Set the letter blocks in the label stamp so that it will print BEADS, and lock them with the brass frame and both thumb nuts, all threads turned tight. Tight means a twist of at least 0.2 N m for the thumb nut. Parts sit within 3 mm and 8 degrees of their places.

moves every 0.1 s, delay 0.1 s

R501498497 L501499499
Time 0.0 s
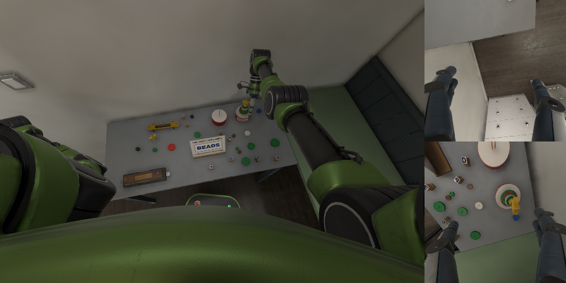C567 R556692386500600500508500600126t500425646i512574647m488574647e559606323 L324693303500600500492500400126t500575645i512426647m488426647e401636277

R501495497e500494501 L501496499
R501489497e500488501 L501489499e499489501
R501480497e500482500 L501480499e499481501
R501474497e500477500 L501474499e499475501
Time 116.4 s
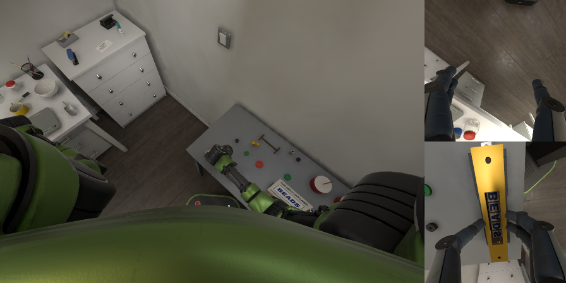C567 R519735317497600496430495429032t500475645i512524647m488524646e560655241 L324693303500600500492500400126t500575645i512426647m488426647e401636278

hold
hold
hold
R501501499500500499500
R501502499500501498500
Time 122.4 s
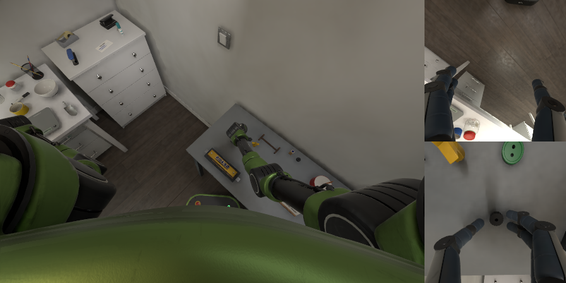C567 R545752358500600500436500423038t500472646i512527647m488527647e552648273 L324693303500600500492500400126t500575645i512426647m488426647e401636278

R501505499
hold
hold
Rt500505500i500494500m500495500
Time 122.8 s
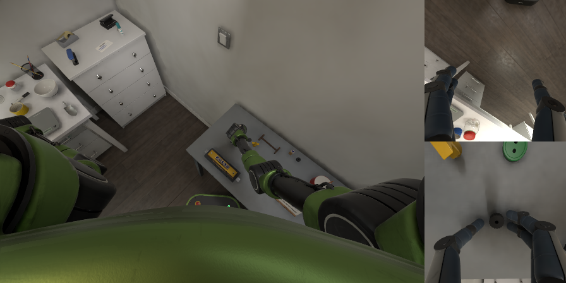C567 R545754358500600500436500423038t500472646i512527647m488527647e551647276 L324693303500600500492500400126t500575645i512426647m488426647e401636278

hold
Rt500505500m500495500
Rt500505500i500494500m500495500
Rt500505500i500494500m500495500
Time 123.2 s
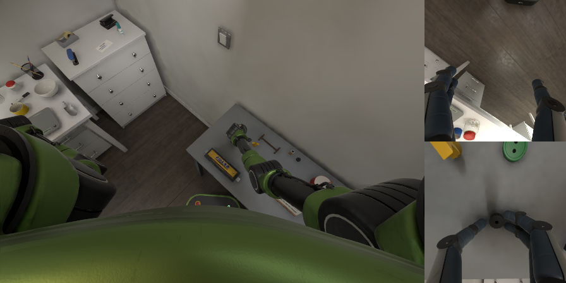C567 R545754358500600500436500423029t500476646i512522647m488522647e551647276 L324693303500600500492500400126t500575645i512426647m488426647e401636278

Rt500505500i500494500m500495500
Rt500505500i500494500m500495500
Rt500501500i500497500m500495500
Ri500499500m500495500
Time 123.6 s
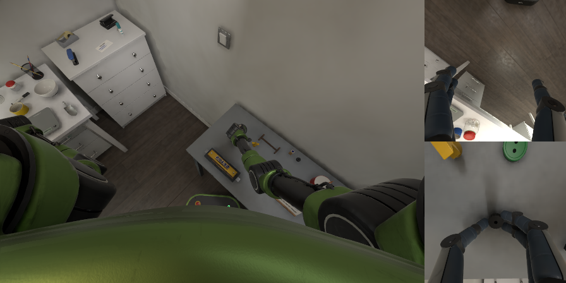C567 R545754358500600500436500423019t500481646i512518647m488517647e551647276 L324693303500600500492500400126t500575645i512426647m488426647e401636278

R501501499t500503499i500497499m500499500
Rt500507498i500494498m500498499
Rt500510496i500492497m500495497
Rt500510496i500492497
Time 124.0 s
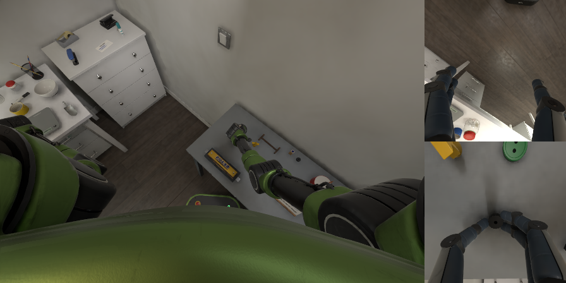C567 R545754358500600500436500423018t500481646i512517647m488516647e551647276 L324693303500600500492500400126t500575645i512426647m488426647e401636278

Rt500509497m500494498
R501499499
R501497499
R501493498
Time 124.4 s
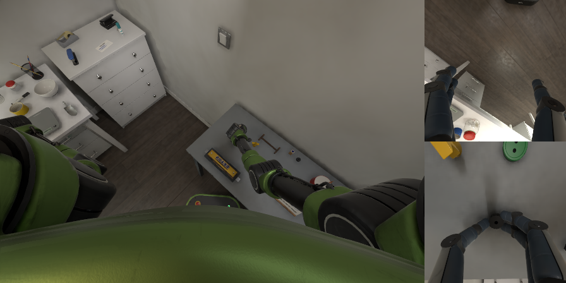C567 R545754358500600500436500423017t500482645i512517647m488516646e551647276 L324693303500600500492500400126t500575645i512426647m488426647e401636278

R501485498
R496477496501498500500
R487470490500496500500
R473468483500492500500
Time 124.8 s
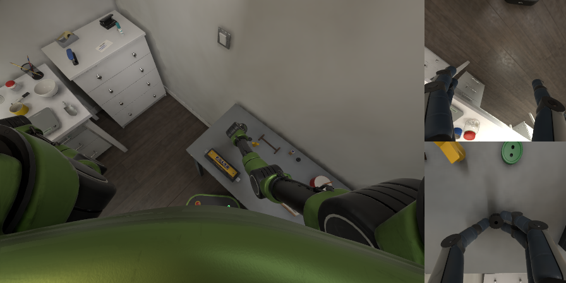C567 R545749357500600500437500423017t500482645i512517647m488516646e552649272 L324693303500600500492500400126t500575645i512426647m488426647e401636277

R458470475500486500500
R446473468500481500500
R438477464500476500500
R435480462500474501500
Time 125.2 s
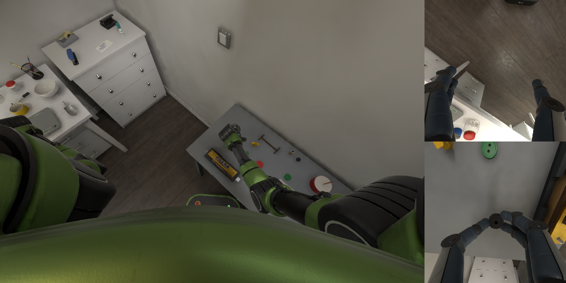C567 R531740350501600501449501414017t500482645i512517647m488516646e552652261 L324693303500600500492500400126t500575645i512426647m488426647e401636278

R436482461500474501500
R440485463500477501500
R446490467500481501500
R456497474499486501500
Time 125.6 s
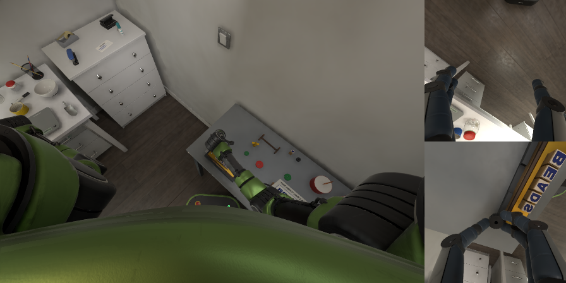C567 R511734338500600501474501403017t500482645i512517647m488516646e553654252 L324693303500600500492500400126t500575645i512426647m488426647e401636278

R469505482499491501500
R482510489
R492510494
R497507497
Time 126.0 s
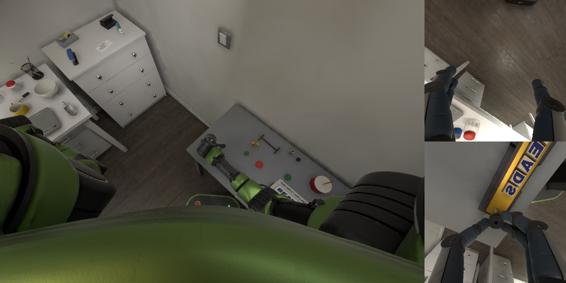C567 R501736333500600500484500401017t500482645i512517647m488516646e551654252 L324693303500600500492500400126t500575645i512426647m488426647e401636278

hold
R501502499
hold
R501500499
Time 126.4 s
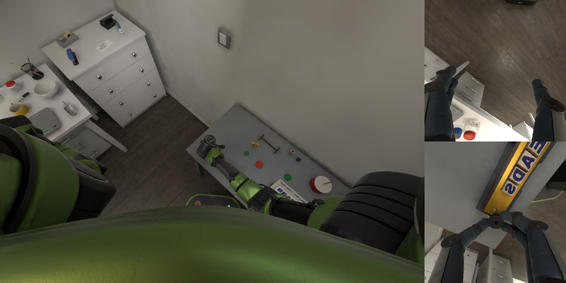C567 R500737333500600500484500401017t500482645i512517647m488516646e551653252 L324693303500600500492500400126t500575645i512426647m488426647e401636278

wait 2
R506500498
R511501498
R511502498
R508502498
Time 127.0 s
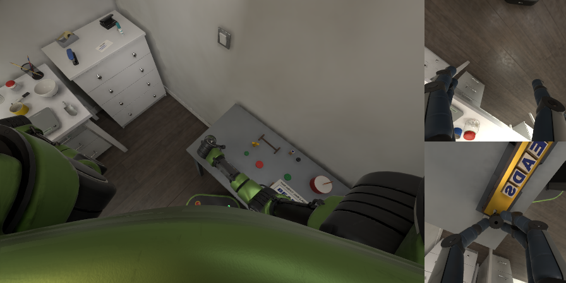C567 R502737332500600500484500401017t500482645i512517647m488516646e551654251 L324693303500600500492500400126t500575645i512426647m488426647e401636278

R504502499500500499500
R502501499
hold
hold
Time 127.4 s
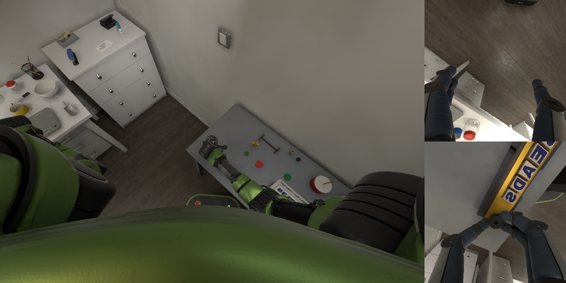C567 R503738332500600500484500401017t500482645i512517647m488516646e552654251 L324693303500600500492500400126t500575645i512426647m488426647e401636278

hold
hold
Rt500508498m500493498
R501500499501500501500
R500502499
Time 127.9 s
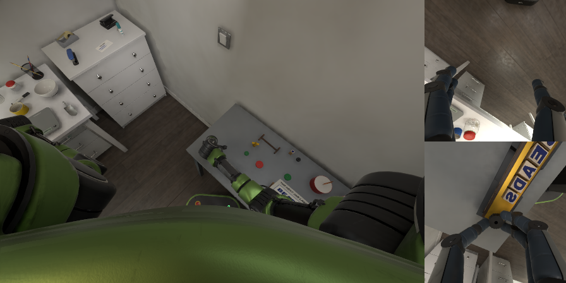C567 R503738332501600500484500401017t500482645i512517647m488515646e552654251 L324693303500600500492500400126t500575645i512426647m488426647e401636278

R501503499
R501504499
R501505499
R501506499
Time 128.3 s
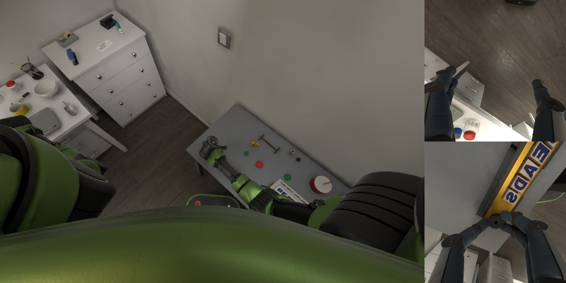C567 R503739332500600501484501401017t500482645i512517647m488515646e552654251 L324693303500600500492500400126t500575645i512426647m488426647e401636278

R500506499
hold
hold
R501499499
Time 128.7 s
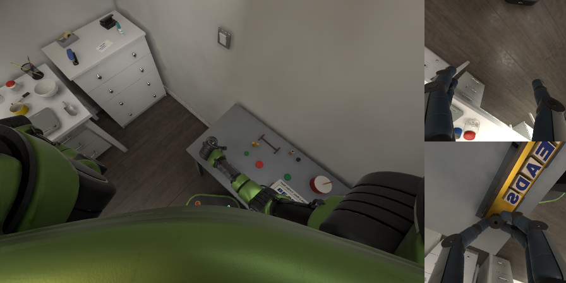C567 R503741332500600501484501401017t500482646i512517646m488515646e551654252 L324693303500600500492500400126t500575645i512426647m488426647e401636278

hold
hold
hold
hold
hold
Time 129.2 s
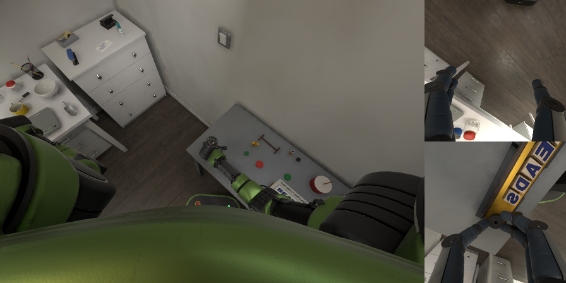C567 R503741332500600501484501401017t500482646i512517646m488515646e551654252 L324693303500600500492500400126t500575645i512426647m488426647e401636278

R500500499500522500500t500510496i500491498m500493497
R500500499499544500500t500512495i500490497m500491496
R500500500500562500500t500513495i500490497
R500500500500569500500
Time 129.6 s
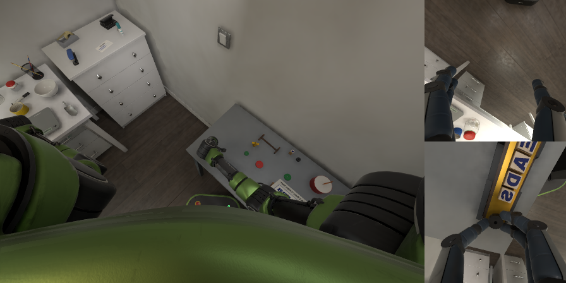C567 R503741332499600500459499409016t500482645i512516647m488514646e549653254 L324692303500600500492500400126t500575645i512426647m488426647e400636278

R500499500500572500500
R500499500500573500500
R500499500500573499500
R500499500500569499500t500510497i500493498m500495498
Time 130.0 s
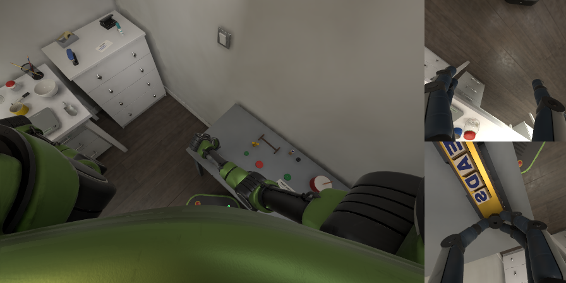C567 R503741332498600500406499465016t500482645i512516647m488513645e540649264 L324693303500600500492500400126t500575645i512426647m488426647e400636278

R500499500499550499500t500503499i500498499m500498499
R501500499499524499500t500499500i500501500m500501500
R501500499499489500500t500499500i500503500m500503500
R501499499500460500500t500498500i500504500m500504500
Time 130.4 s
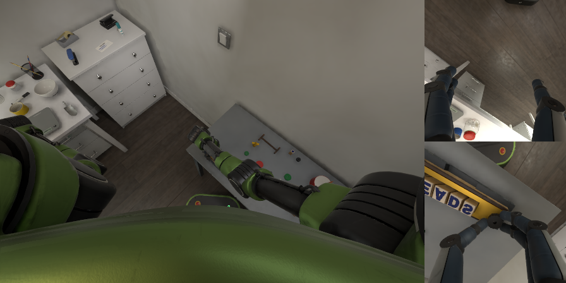C567 R503741332500600500401500513019t500479646i512516646m488514645e534644274 L324693303500600500492500400126t500575645i512426647m488426647e401636278

R501499499500441500500t500497499i500505500m500505500
R501499499501433500500
R502499498501430499500i500502500
R502499498501429499500t500504500i500496500m500498501
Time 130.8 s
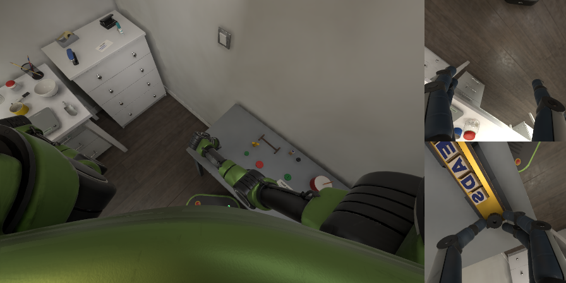C567 R503741332499600499411499454026t500477645i512521647m488519645e539649266 L324693303500600500492500400126t500575645i512426647m488426647e401636278

R502499499502428500500t500503501i500495500m500498501
R502499499502432500500t500503501i500495500
R502499500502451500500t500504500i500497500m500497500
R501499500502477500500t500502499i500498499m500499500
